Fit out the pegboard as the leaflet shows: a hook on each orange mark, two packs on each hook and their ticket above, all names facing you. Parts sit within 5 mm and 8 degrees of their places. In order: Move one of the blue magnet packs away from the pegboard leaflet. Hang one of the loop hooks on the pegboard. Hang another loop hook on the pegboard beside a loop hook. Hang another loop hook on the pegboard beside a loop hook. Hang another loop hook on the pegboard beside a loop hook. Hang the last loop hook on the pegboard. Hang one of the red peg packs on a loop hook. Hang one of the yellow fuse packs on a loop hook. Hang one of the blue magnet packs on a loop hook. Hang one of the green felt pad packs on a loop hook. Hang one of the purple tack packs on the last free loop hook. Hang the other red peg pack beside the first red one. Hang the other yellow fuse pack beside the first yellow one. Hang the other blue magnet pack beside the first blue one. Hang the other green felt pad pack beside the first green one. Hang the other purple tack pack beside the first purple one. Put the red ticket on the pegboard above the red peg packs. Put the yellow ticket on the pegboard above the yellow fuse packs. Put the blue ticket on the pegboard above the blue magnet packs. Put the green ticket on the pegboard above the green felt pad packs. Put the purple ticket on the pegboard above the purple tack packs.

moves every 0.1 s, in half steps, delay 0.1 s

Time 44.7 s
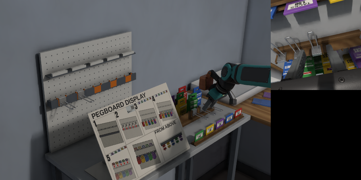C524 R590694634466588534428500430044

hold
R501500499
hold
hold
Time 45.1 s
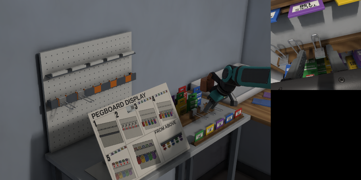C524 R591696635466588535428500430044

hold
hold
R499498496
hold
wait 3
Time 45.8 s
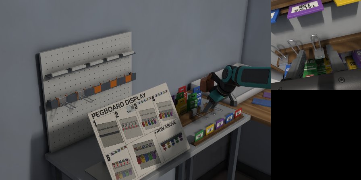C524 R591696635466588535428500430044

R492516506
R485534513501500501500
R476556522
R473564524
R475560523
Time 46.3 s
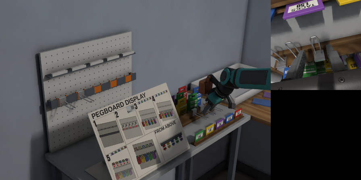C524 R589701636466587535428500430044

R479548519
R489532511
hold
hold
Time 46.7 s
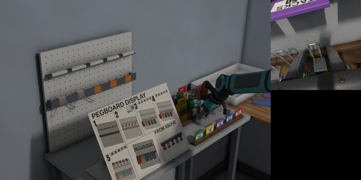C524 R585709640466587535428500430044

hold
R499498499
hold
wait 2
R501496499500500500468
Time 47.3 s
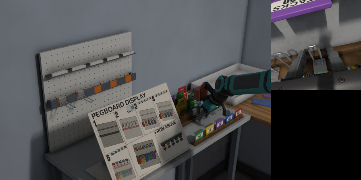C524 R585710640466587535428500430044

hold
hold
hold
hold
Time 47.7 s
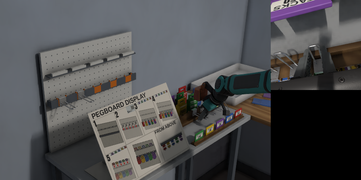C524 R585710640466587535428500430021

hold
R500488497
R500470497
R500448497
R500430497
R489412495
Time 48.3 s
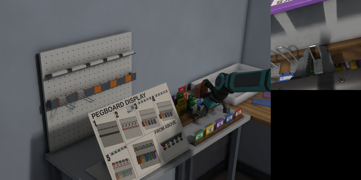C524 R585706640466587535428500430021

R473396491
R449390484
R426392476
R406398468
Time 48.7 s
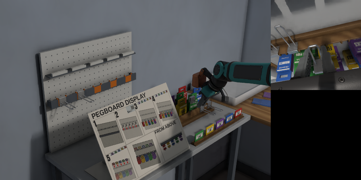C524 R580690639466587535428500431021

R395404465
R386410462
R383414462
R380418460
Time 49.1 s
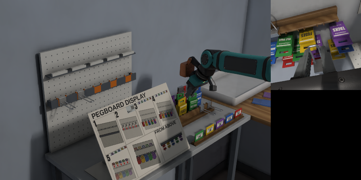C524 R564676634467587535428500431021

R379422458
R379426456
R378430454500500500500
R377434448
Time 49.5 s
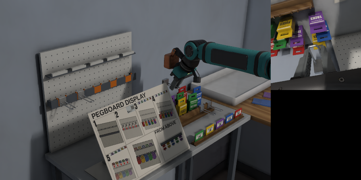C524 R545664628467587535428500431021

R377440443
R379448436499500501500
R380452429
R381456425499500501500
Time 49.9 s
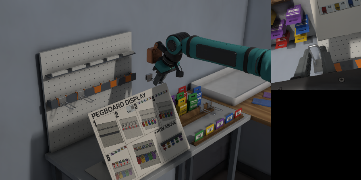C524 R526655619467588535428501431021

R381462422
R379464421
R378466422
R378470425
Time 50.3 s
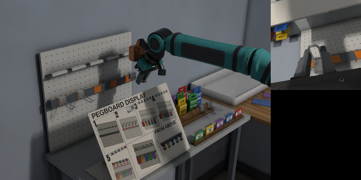C524 R506649607467588535428500431021

R377476429
R380488440
R387498453
R406508471499500499500
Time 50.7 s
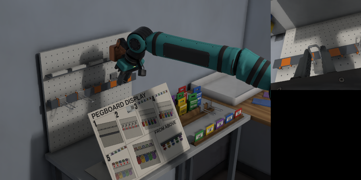C524 R487646597467588535428501431021

R430514486
R455512495
hold
hold
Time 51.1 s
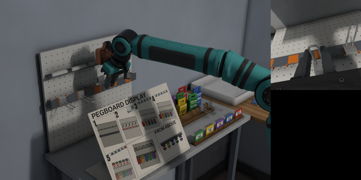C524 R475649594468588534428501431021

hold
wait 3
R504496501
R506496503
hold
